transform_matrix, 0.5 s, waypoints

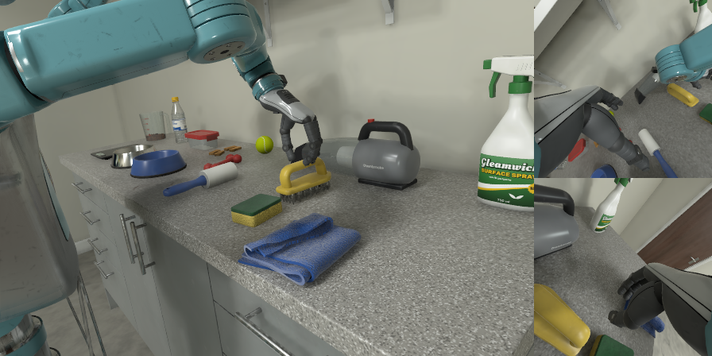R 554 -272 117, 1 3 -100, 6 -100 -3, 34, tips 15 23 124, 21 72 125, 4 72 125. L 473 -22 344, 0 0 -100, -100 0 0, 96, tips 15 12 123, 21 -106 124, 4 -106 125. Camera 68 -784 291, 58 76 -29, 77 -63 -11
right matrix: 0.998 0.064 0.006 0.554 0.063 -0.998 0.029 -0.272 0.008 -0.029 -1.000 0.117; gripper: 0.034; thumb: 0.015 0.023 0.124; index: 0.021 0.072 0.125; middle: 0.004 0.072 0.125
left matrix: 0.000 -1.000 0.000 0.473 -1.000 0.000 -0.001 -0.022 0.001 0.000 -1.000 0.344; gripper: 0.096; thumb: 0.015 0.012 0.123; index: 0.021 -0.106 0.124; middle: 0.004 -0.106 0.125

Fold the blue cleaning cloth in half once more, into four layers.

right matrix: 0.987 0.159 -0.017 0.417 0.159 -0.982 0.104 -0.399 0.000 -0.105 -0.994 0.072; gripper: 0.036; thumb: 0.015 0.021 0.124; index: 0.021 0.072 0.126; middle: 0.004 0.072 0.126
left matrix: 0.000 -1.000 0.001 0.473 -1.000 0.000 0.000 -0.023 0.000 -0.001 -1.000 0.344
